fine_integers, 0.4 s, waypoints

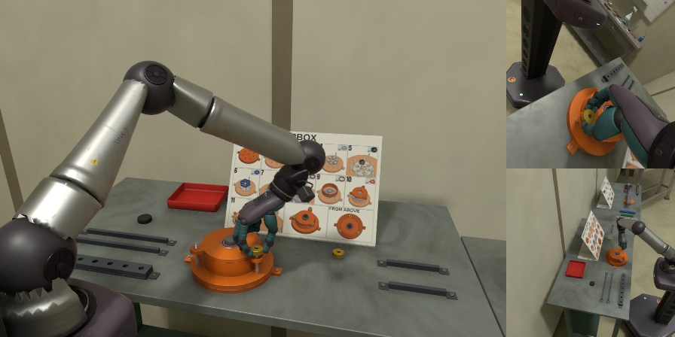R 438 -215 90, 0 0 -100, -42 91 0, 22, tips 14 29 124, 24 65 126, 7 66 125, -10 40 64, -21 39 58. Base. Camera -298 -445 586, 89 29 -36, 30 -95 -1
43766,-21472,9020,-6765,30650,-11,2193,1443,2850,12416,2401,6494,12556,661,6592,12531,-980,4013,6403,-2106,3946,5814,0,0,0

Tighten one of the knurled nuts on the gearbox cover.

43793,-21476,9039,9164,29989,-77,617,1735,4752,11839,2209,5385,12252,542,5490,12130,-975,4007,5976,-2080,3944,5462,9,3,2
